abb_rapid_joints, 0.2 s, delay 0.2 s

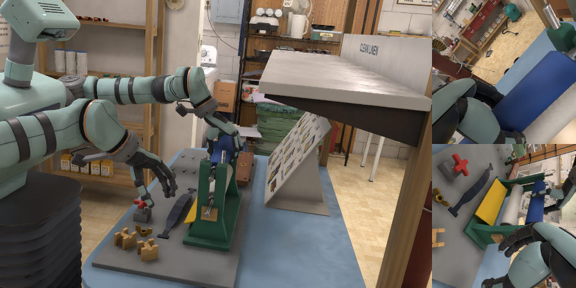R joints 78 86 -48 120 101 -63 -4, 549 -224 167, 48 -19 -86, 35 94 -1, 45, tips 13 10 104, 18 68 105, 3 68 105. L joints 107 34 -62 78 93 -107 97, 640 6 187, 0 2 -100, -100 1 0, 35, tips 13 -13 104, 19 -61 105, 4 -62 105. Torso joints 155. Base. Camera 745 -881 504, -13 94 -30, 98 16 8
T_ROB_R: MoveAbsJ [78.3,86.1,-48.0,120.0,100.8,-62.6,-3.5], vmax, fine, tool0;
T_ROB_R: g_MoveTo 45.0;
T_ROB_R: Set_thumb [12.5,10.4,104.4];
T_ROB_R: Set_index [18.1,68.0,105.5];
T_ROB_R: Set_middle [3.4,68.0,105.3];
T_ROB_L: MoveAbsJ [106.5,33.7,-61.8,77.6,93.2,-107.0,97.2], vmax, fine, tool0;
T_ROB_L: g_MoveTo 35.4;
T_ROB_L: Set_thumb [13.4,-13.5,104.3];
T_ROB_L: Set_index [18.7,-61.2,105.1];
T_ROB_L: Set_middle [4.1,-61.7,105.0];
Set_torso [154.6];
Set_base [0.0,0.0,0.0];

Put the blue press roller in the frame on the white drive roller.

T_ROB_R: MoveAbsJ [78.3,86.1,-47.9,120.1,100.7,-62.6,-3.5], vmax, fine, tool0;
T_ROB_R: g_MoveTo 45.3;
T_ROB_R: Set_thumb [12.6,10.5,104.4];
T_ROB_R: Set_index [18.0,67.7,105.4];
T_ROB_R: Set_middle [3.5,68.0,105.3];
T_ROB_L: MoveAbsJ [103.1,33.6,-62.9,79.7,89.4,-104.4,98.0], vmax, fine, tool0;
T_ROB_L: g_MoveTo 20.7;
T_ROB_L: Set_thumb [15.2,-42.6,96.3];
T_ROB_L: Set_index [17.5,-42.2,99.2];
T_ROB_L: Set_middle [4.2,-52.2,101.9];
